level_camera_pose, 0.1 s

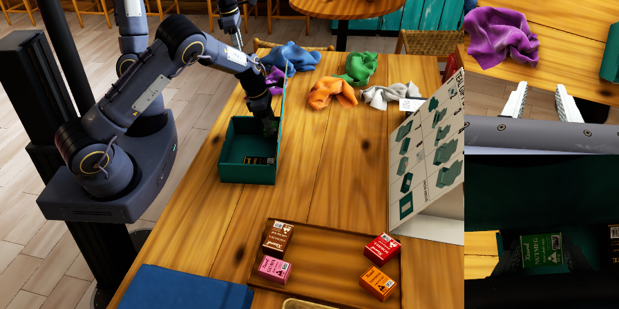R 67 729 1038, 31 95 -6, -18 0 -98, 56. L -26 568 1319, 17 98 -2, -13 0 -99, 40. Base. Camera 808, -5 63 78, 100 9 0
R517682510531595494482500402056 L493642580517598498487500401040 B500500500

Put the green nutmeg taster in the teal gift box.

R517690509531595494482500402046
